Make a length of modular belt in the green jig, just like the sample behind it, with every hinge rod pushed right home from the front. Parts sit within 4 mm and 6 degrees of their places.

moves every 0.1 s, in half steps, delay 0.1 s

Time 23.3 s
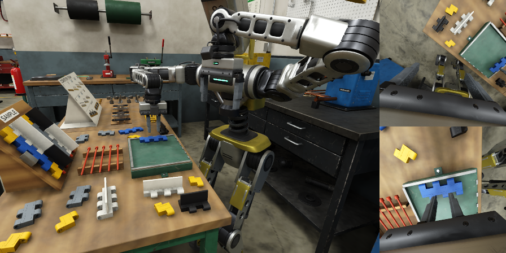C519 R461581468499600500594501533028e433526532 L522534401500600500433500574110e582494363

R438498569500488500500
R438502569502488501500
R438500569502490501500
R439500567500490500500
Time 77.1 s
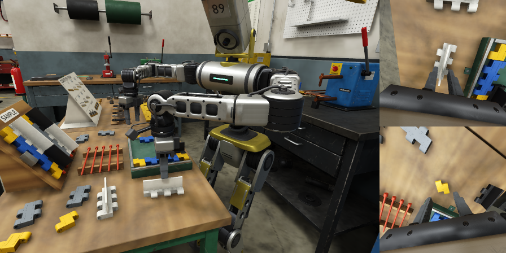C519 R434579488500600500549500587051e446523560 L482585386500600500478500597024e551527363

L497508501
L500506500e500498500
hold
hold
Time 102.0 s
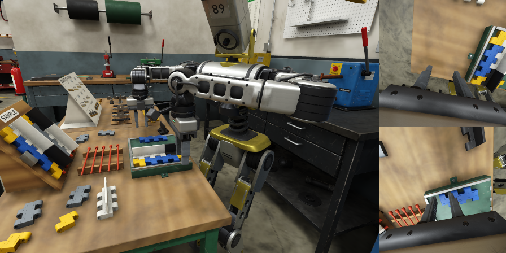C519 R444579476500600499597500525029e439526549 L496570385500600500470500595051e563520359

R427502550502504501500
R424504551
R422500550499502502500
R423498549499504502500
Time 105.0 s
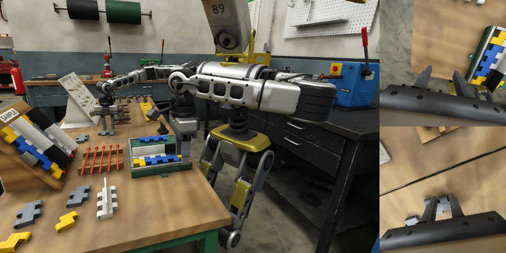C519 R396597508500600499598500518029e446527559 L496570385500600500470500595051e563520359

R500510500502500501500
R500510500e495494496
R501510498
R498508499
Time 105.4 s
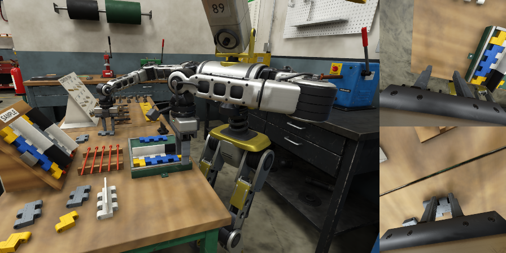C519 R396598508500600500598500518029e445527558 L496570385500600500470500595051e563520359

R499508502
hold
hold
R500500500500500500471
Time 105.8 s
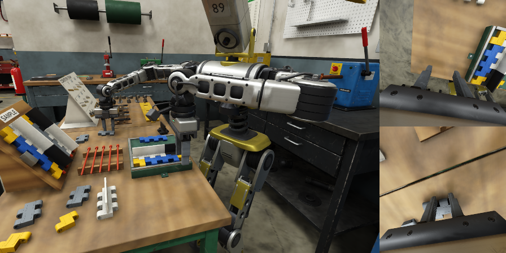C519 R396600508500600500598500518029e445527558 L496570385500600500470500595051e563520359

hold
hold
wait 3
R501488498
R501474498
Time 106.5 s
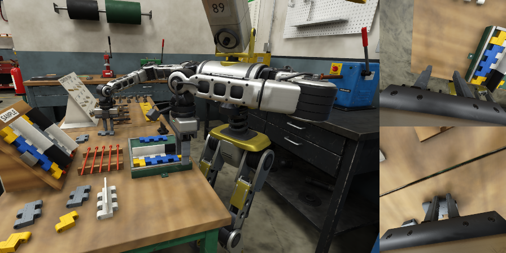C519 R396600508500600500598500518018e445527558 L496570385500600500470500595051e563520359

R500456500
R503442499
R517432488500498500500
R537430473
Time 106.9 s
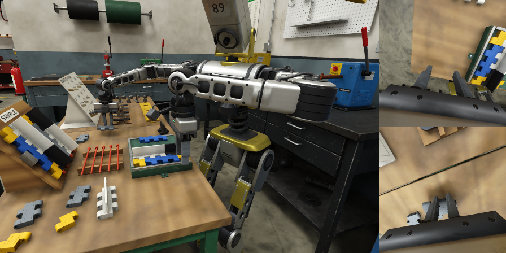C519 R396591508500600500598500518018e446525559 L496570385500600500470500595051e563520359

R557456458501498498500
R570486446501496498500
R578498443
R581498447498496499500
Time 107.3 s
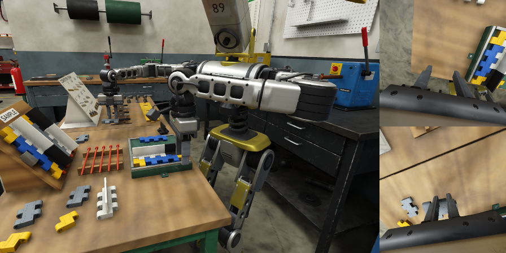C519 R408581499499600500598500521018e446524560 L496570385500600500470500595051e563520359

R578496445498496499500
R575496442
R573498436501496498500e473506462
R573502436
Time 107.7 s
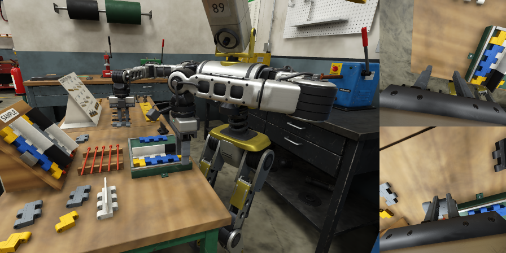C519 R427580485499600500597501523018e442525554 L496570385500600500470500595051e563520359

R574504439500496500500
R577504441500496500500e471508443
R577502441498496499500
R577500442498496499500
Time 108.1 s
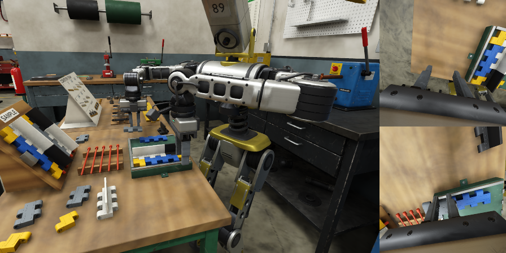C519 R444581471499600500597501526018e436527540 L496570385500600500470500595051e563521359

R578500443501496498500
R578500443500496500500
R578500443
R575500446498496499500e495504405
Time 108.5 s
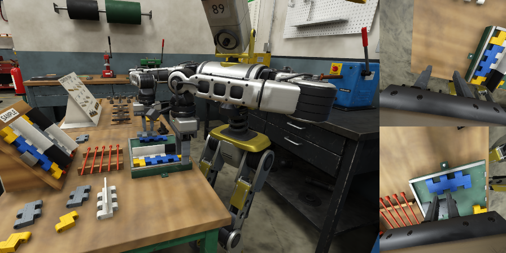C519 R459581460499600500596500529018e432530526 L496570385500600500470500595051e563520359

R563506452
R550512463
R529520480
R510522492500498500500
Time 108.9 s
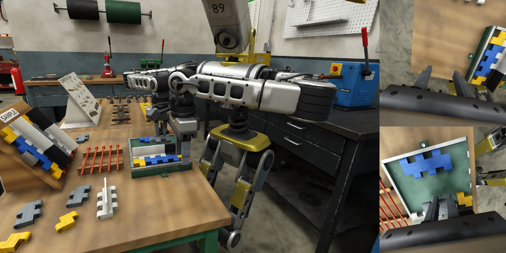C519 R473582449500600500595500530018e432532508 L496570384500600500470500595051e563520359

R503522499
R500518500
R500514500
R500510500
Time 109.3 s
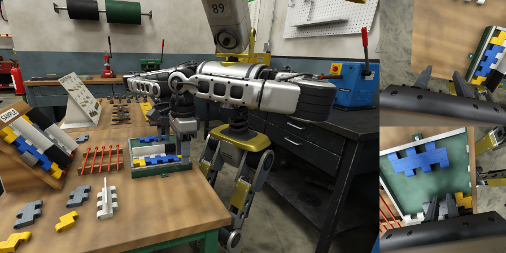C519 R475587448500600500595500531018e432534506 L496570385500600500470500595051e563520359

R501506498
R503504499
hold
R500502500
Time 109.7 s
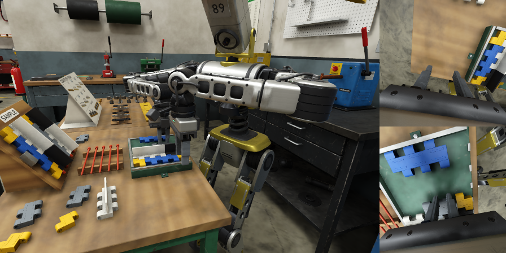C519 R475589448500600500595500531018e432535506 L496570385500600500470500595051e563520359

hold
hold
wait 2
R502500501
R502502501
